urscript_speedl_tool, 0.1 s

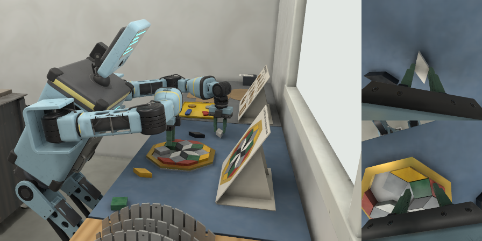R -40 572 1392, 0 100 0, 18 0 98, 56. L 200 582 1566, 0 100 0, 92 0 -38, 33. Base. Camera 1464, 0 32 95, 100 -1 0

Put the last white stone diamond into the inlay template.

speedl(in_tool([0.012, -0.051, -0.057, 0.00, 0.00, 0.13]), a=5) # right
rq_move(134) # right
speedl(in_tool([-0.054, -0.023, -0.125, 0.00, 0.00, -0.18]), a=5) # left
rq_move(255) # left
set_base([0.000, 0.000, 0.00])
